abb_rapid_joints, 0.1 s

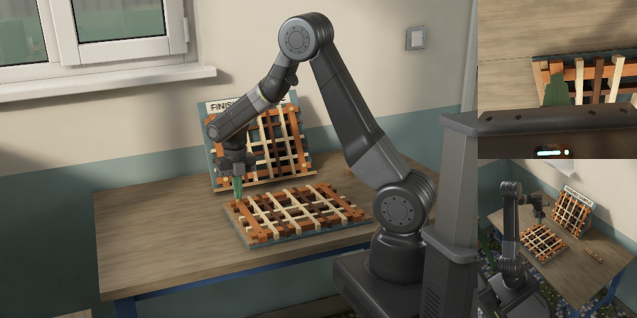R joints -40 41 86 0 54 40, 484 276 852, 0 0 -100, 0 -100 0, 0. Torso joints 389. Base. Camera -788 621 1481, 90 -25 -36, -29 -95 -6
MoveAbsJ [-40.4,40.5,85.7,0.2,54.0,40.2], vmax, fine, tool0;
g_MoveTo 0.0;
Set_torso [389.4];
Set_base [0.0,0.0,0.0];

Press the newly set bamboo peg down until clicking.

MoveAbsJ [-40.3,41.3,85.9,0.1,53.1,40.2], vmax, fine, tool0;
g_MoveTo 0.3;
Set_base [0.1,0.1,0.0];
